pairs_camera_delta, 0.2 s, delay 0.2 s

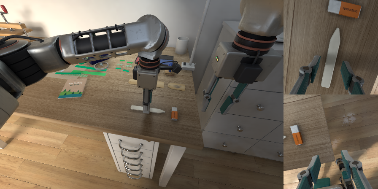R 219 36 381, 0 73 68, 98 13 -14, 46. L 23 38 512, 0 73 68, -19 67 -72, 46. Camera 414, 0 -73 -68

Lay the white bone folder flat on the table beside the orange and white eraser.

R: position x=+0 y=+0 z=+0 rotation rx=+0.0 ry=+0.1 rz=+0.0 | L: position x=-4 y=-37 z=-61 rotation rx=-0.1 ry=-0.1 rz=+0.0
